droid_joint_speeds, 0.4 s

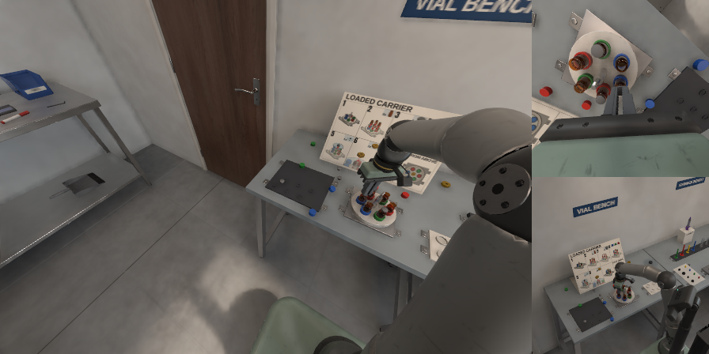R joints -12 17 -3 102 1 61 -27, 511 84 82, 0 0 -100, -60 80 0, 7. Torso joints 405. Base. Camera 1 190 557, 60 35 -72, 50 -86 0

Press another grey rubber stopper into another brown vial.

[-0.08, 0.15, 0.00, -0.40, 0.00, 0.24, 0.28, 0.68, 0.000, 0.000, 0.000, 0.000]
